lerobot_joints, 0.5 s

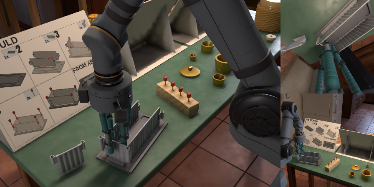R joints 6 -21 28 119 -9 38 -8, 527 65 66, 0 0 -100, 21 -98 0, 28. Torso joints 722. Base. Camera 106 425 614, 55 -60 -58, -75 -66 -2
{"j1.pos": 6.3, "j2.pos": -20.9, "j3.pos": 27.5, "j4.pos": 119.4, "j5.pos": -9.4, "j6.pos": 38.1, "j7.pos": -7.6, "grip.pos": 22, "t1.pos": 722.0, "forward.pos": 0.0, "left.pos": 0.0, "turn_left.pos": 0.0}

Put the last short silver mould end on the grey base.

{"j1.pos": 3.0, "j2.pos": -20.4, "j3.pos": 26.2, "j4.pos": 109.2, "j5.pos": -13.4, "j6.pos": 51.9, "j7.pos": -10.3, "grip.pos": 22, "t1.pos": 721.9, "forward.pos": 0.0, "left.pos": 0.0, "turn_left.pos": 0.0}
